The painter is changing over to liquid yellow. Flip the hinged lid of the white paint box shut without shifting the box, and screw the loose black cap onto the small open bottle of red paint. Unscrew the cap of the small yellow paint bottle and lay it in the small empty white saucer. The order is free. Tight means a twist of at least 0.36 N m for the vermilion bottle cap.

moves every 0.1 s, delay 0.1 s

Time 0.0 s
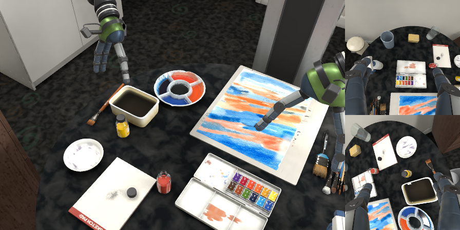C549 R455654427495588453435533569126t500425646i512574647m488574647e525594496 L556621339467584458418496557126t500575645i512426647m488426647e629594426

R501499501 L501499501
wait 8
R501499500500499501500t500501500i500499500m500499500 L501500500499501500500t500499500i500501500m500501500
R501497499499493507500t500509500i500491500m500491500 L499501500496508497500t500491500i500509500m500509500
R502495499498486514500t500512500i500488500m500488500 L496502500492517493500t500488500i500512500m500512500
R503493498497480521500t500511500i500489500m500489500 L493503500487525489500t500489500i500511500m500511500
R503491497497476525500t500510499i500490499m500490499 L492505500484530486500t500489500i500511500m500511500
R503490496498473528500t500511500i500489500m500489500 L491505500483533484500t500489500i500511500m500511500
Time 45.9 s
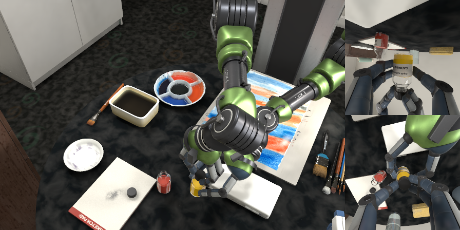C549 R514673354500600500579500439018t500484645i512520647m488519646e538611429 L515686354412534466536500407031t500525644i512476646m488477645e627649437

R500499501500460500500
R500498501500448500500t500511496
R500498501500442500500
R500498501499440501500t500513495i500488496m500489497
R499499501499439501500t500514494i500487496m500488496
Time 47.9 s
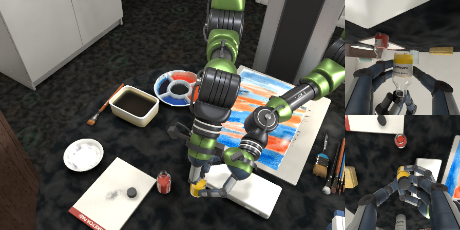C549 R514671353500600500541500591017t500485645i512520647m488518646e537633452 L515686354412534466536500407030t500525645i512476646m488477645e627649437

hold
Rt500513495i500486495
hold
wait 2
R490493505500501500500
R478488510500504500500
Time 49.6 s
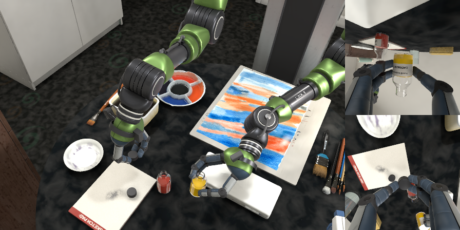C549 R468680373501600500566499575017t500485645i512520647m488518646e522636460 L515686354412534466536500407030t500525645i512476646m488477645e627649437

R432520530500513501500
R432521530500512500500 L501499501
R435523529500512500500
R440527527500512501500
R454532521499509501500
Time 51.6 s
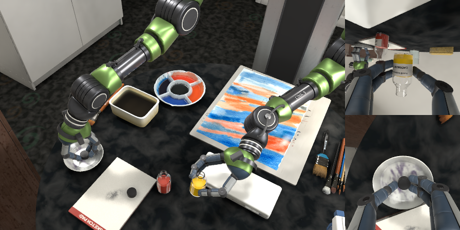C549 R430704390500600500582500557021t500482645i512521647m488520647e502626460 L515686354412534466536500407030t500525645i512476646m488477645e628649437

Rt500490500i500508500m500508500
Rt500489500i500508500m500508500
Rt500490500i500507500m500508500
Rt500493500i500505500
R502497500t500498500i500499500m500501500
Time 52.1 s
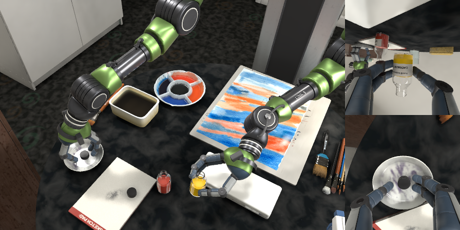C549 R430704390500600500582500557038t500472645i512529646m488527646e502626460 L515686354412534466536500407030t500525645i512476646m488477645e628649437

R505483499500502500500t500505499i500496499m500496499
R512467496500505500500t500512497i500491498m500491498
R529458488500512500500t500516496i500488498m500487498
R548458481500518500500t500499501i500499501m500500501
R563465475500522500500i500503502
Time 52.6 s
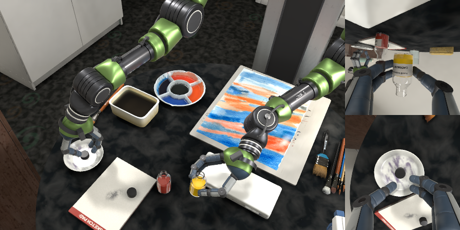C549 R435695387500600500586499551021t500482642i512521645m488520645e506629461 L515686354412534466536500407030t500525645i512476646m488477645e628649437

R570469472500524500500
R573472470500525500500
R573474470500525500500
R573474470500525500500
R573474470501525500500
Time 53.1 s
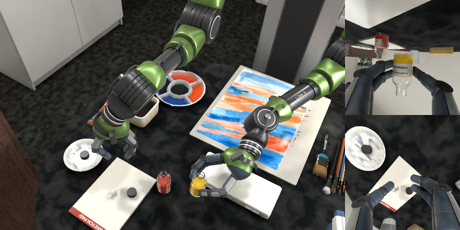C549 R462683376500600500598500520034t500474645i512525647m488525646e519632457 L515686354412534466536500407030t500525645i512476646m488477645e628649437

R574474471501525500500
R574474470501525500500
R573475471500525500500
R572475471500524500500
R566477474500522499500
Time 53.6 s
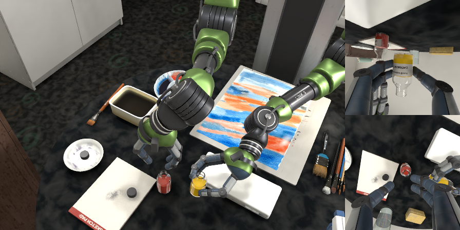C549 R492673363500600500599500485034t500474645i512525647m488525646e530627445 L515686354412534466536500407030t500525645i512476646m488477645e628649437

R559480477501519499500
R547487482501515499500
R535493487501511500500
R521498493
R510499498500503500500
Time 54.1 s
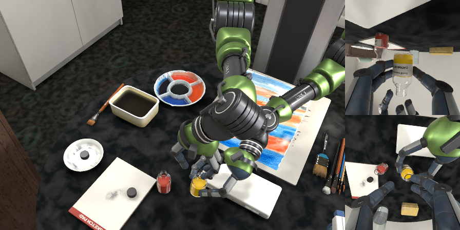C549 R512668354500600500593500462034t500474645i512525647m488525646e538617434 L515686354412534466536500407030t500525645i512476646m488478645e628649437

hold
hold
hold
R502503502499496502500
R503506502498493504500
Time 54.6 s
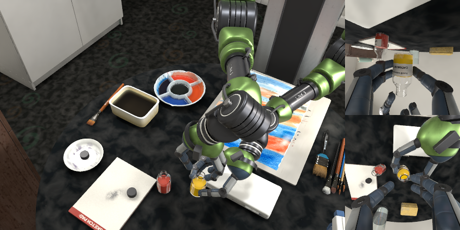C549 R514668353500600500592500461034t500474645i512525647m488525646e539616433 L515686354412534466536500407030t500525645i512476646m488478645e628649437

R504510502498491505500
R503512502498492505500
R502515502
R501516501499497502500
R500512501
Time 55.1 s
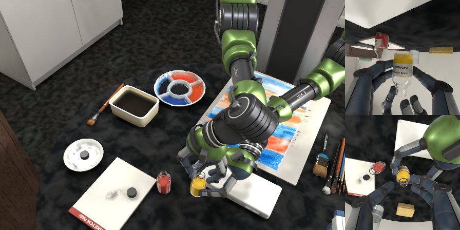C549 R515672354494600498595505470034t500474645i512525647m488525646e541620436 L515686354412534466536500407030t500525645i512476646m488478645e628649437

hold
hold
hold
hold
Rt500503500i500495500m500496500
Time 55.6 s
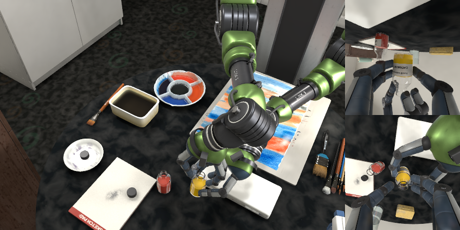C549 R515675354494600498596506471034t500474645i512525647m488525646e541620436 L515686354412534466536500407030t500525645i512476646m488478645e628649437

Rt500504500m500495500
Ri500495500
Rt500504500i500494500m500495500
Rt500504500i500495500m500495500
Rt500504500i500494500
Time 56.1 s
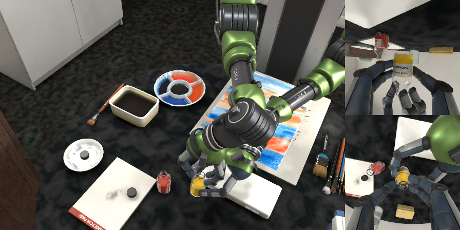C549 R515675354494600498595505471024t500478645i512519647m488520646e541620436 L515686354412534466536500407030t500525645i512476646m488478645e628649437

Rt500504500i500494500m500495500
Rt500504500i500494499m500495500
Rt500504500i500499499m500495500
Rt500501500i500498499m500499500
Rt500505498i500494498m500496498
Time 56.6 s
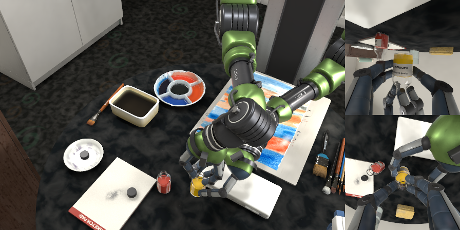C549 R515675354494600498596505471015t500482646i512515647m488515647e541620436 L515686354412534466536500407030t500525645i512476646m488477645e628649437

Rt500510495i500489496m500492496
Rt500510496i500491497
Ri500490497
Rm500493498
hold
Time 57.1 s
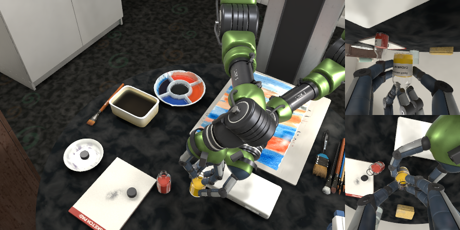C549 R515675354494600498596505471013t500484644i512514647m488514646e541620436 L515686354412534466536500407030t500525645i512476646m488478645e627649437

hold
Lt500482494i500517494m500514495
Lt500499500i500501500m500501500
Lt500501500i500499500m500499500
Lt500503500i500498500m500498500
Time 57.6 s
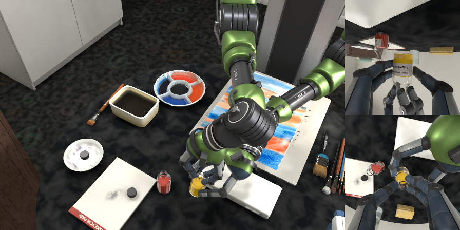C549 R515675354494600498596505471013t500484644i512514647m488514646e541620436 L515686354412534466536500407033t500526645i512475646m488476646e627649437

Lt500503500i500497500m500497500
Lt500508500i500492500m500492500
Lt500516500i500484500m500481500
Lm500484500
Li500490500m500489500
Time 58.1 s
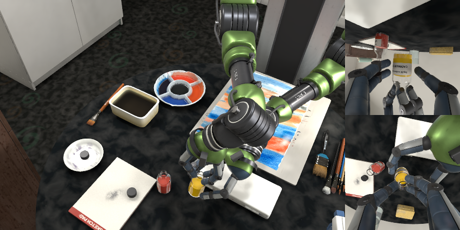C549 R515675354494600498595505471013t500484644i512513647m488514646e541620436 L515686354412534466536500407056t500537645i512464646m488464646e628649437

Lt500504500
hold
hold
L507496504
L521491509
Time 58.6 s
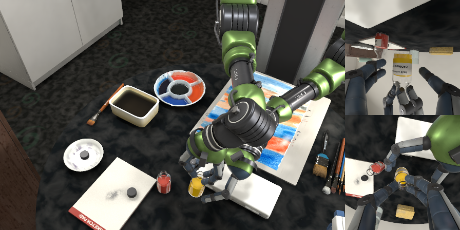C549 R515675354494600498595505471013t500484644i512513647m488514646e541620436 L515686354412534466536500407069t500544645i512458646m488457646e628649437

R495494507 L531487513
R486485516 L534485515
R475476527500501499500 L528488512
R465469536 L516492508
R458471544501502498500t500510497i500489496m500492497
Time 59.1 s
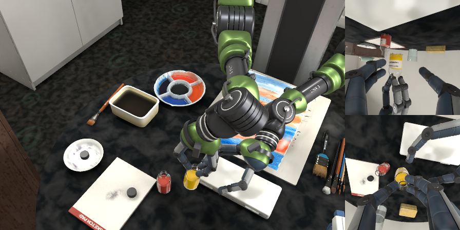C549 R510670359494600497595505470013t500484644i512513647m488514646e540624440 L526682358412535466536500407069t500544645i512458646m488457646e637650443

R454476548t500511496i500488495m500490496
R452484551501502498500t500513495i500487495m500489496
R452490552
R451495553501502499500m500490496
R451498553
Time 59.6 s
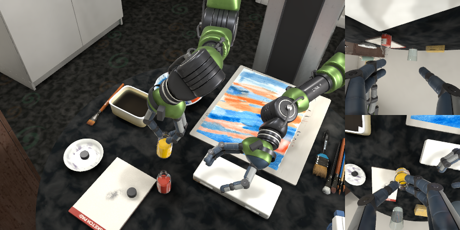C549 R491663378497600498595502468012t500484644i512513647m488513646e533633452 L527681358412534466536500407069t500544645i512458646m488457646e639650445

R450501552501502499500
R451506552
R452514550501502499500
R455524548501501499500 L501499501
R459534544501501499500
